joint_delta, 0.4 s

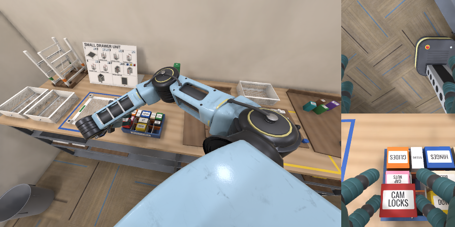R joints 82 8 -106 82 -131 102 39, 539 -97 901, 44 -56 -70, -78 -62 0, 41, tips 19 -29 131, 19 29 131, -19 27 131, -19 -27 131. L joints 3 104 18 105 -70 106 -70, 378 427 1142, 0 0 -100, 0 -100 0, 112, tips 19 66 131, 19 -66 131, -19 -66 131, -19 66 131. Torso joints 707. Base. Head -41 53. Camera 109 -47 1399, 45 -40 -80, -66 -75 0

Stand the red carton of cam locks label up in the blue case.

R488495492488492488504501t500499500i500501500m500467485r500533485 B500500500 E501500
